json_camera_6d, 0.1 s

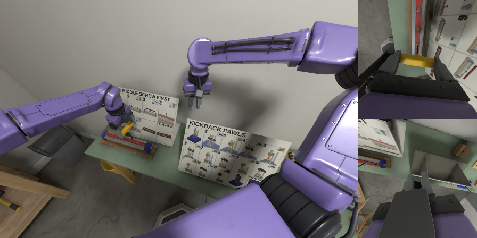R 65 -57 526, 0 64 76, 99 -10 9, 22. L -258 46 607, 0 65 76, 42 -69 59, 83. Base. Camera 690, 0 -65 -76
{"right": {"position": [0.065, -0.057, 0.526], "rotation": [-0.131, -0.758, 0.639, 0.991, -0.098, 0.087], "gripper": 0.022}, "left": {"position": [-0.258, 0.046, 0.607], "rotation": [-0.908, -0.321, 0.270, 0.419, -0.691, 0.589], "gripper": 0.083}, "base": [0.000, 0.000, 0.000]}

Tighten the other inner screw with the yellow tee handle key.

{"right": {"position": [0.065, -0.057, 0.526], "rotation": [-0.131, -0.758, 0.639, 0.991, -0.098, 0.087], "gripper": 0.022}, "left": {"position": [-0.258, 0.049, 0.610], "rotation": [-0.909, -0.319, 0.268, 0.416, -0.692, 0.590], "gripper": 0.073}, "base": [0.000, 0.000, 0.000]}
